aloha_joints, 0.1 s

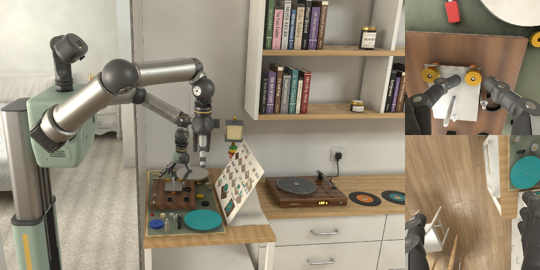R joints 133 25 -121 86 -84 38 52, 571 -198 453, 0 0 -100, 0 100 0, 126, tips 0 -75 145, 23 74 147, 0 74 147, -23 74 147. L joints 78 62 -101 90 -71 -4 -64, 481 424 83, -5 0 -100, 100 -2 -5, 31, tips 0 26 145, 23 -101 131, 0 -24 147, -23 -102 129. Torso joints 830. Base. Camera 519 -1475 954, 4 95 -32, 100 -3 2
[1.370, 1.088, -1.770, 1.578, -1.235, -0.078, -1.109, 0.25, 0.000, 0.026, 0.145, 0.023, -0.101, 0.131, 0.000, -0.024, 0.147, -0.023, -0.102, 0.129, 2.317, 0.442, -2.119, 1.493, -1.459, 0.670, 0.901, 1.00, 0.000, -0.075, 0.145, 0.023, 0.074, 0.147, 0.000, 0.074, 0.147, -0.023, 0.074, 0.147, 0.830, 0.000, 0.000, 0.000]

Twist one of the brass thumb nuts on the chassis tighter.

[1.353, 1.079, -1.774, 1.563, -1.215, -0.083, -1.117, 0.25, 0.000, 0.025, 0.145, 0.023, -0.103, 0.129, 0.000, -0.024, 0.147, -0.023, -0.103, 0.129, 2.316, 0.441, -2.120, 1.492, -1.459, 0.670, 0.901, 1.00, 0.000, -0.075, 0.145, 0.023, 0.074, 0.147, 0.000, 0.074, 0.147, -0.023, 0.074, 0.147, 0.830, 0.000, 0.000, 0.000]
